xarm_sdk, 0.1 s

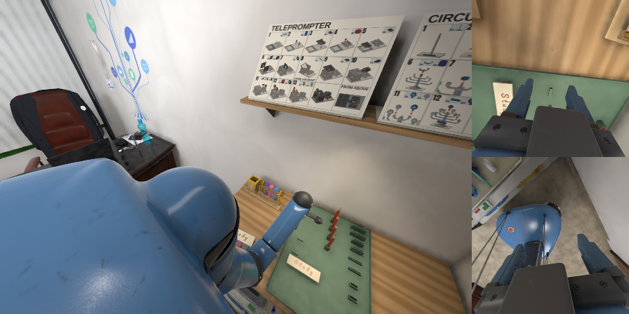R 227 -215 848, 0 0 -100, 0 -100 0, 94. L 532 322 883, 8 8 -99, 91 40 10, 60. Base. Head 60 35. Camera 74 76 1610, 41 71 -57, 87 -50 0
right.set_servo_cartesian([227.3, -214.8, 847.7, 179.9, 0.1, 0.0])
right.set_gripper_position(850)
left.set_servo_cartesian([531.9, 322.3, 882.5, 174.1, -2.6, 113.8])
left.set_gripper_position(545)
base.move(0.0, 0.0, 0.0)
head.move(60.1, 35.0)

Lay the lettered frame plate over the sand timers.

right.set_servo_cartesian([227.1, -214.7, 847.8, 180.0, 0.1, 0.0])
left.set_servo_cartesian([515.2, 273.5, 867.3, 174.4, -0.5, 114.8])
